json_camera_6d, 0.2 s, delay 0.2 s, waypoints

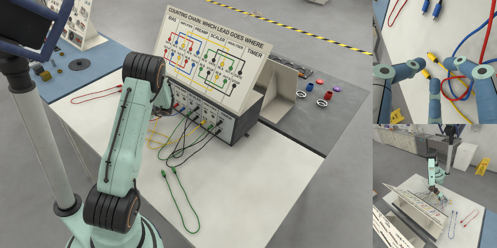R -250 -50 1234, -64 12 76, 49 82 29, 30, tips 0 -23 147, 20 11 147, -20 12 147. Base. Camera 925, 0 -69 -72
{"arm": {"position": [-0.250, -0.050, 1.234], "rotation": [0.593, -0.558, 0.581, 0.492, 0.822, 0.287], "gripper": 0.030, "thumb": [0.000, -0.023, 0.147], "index": [0.020, 0.011, 0.147], "middle": [-0.020, 0.012, 0.147]}, "base": [0.000, 0.000, 0.000]}

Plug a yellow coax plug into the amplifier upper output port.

{"arm": {"position": [-0.263, -0.036, 1.246], "rotation": [0.527, -0.609, 0.593, 0.485, 0.788, 0.379], "gripper": 0.031, "thumb": [0.000, -0.024, 0.147], "index": [0.020, 0.011, 0.147], "middle": [-0.020, 0.012, 0.147]}, "base": [0.000, 0.000, 0.000]}
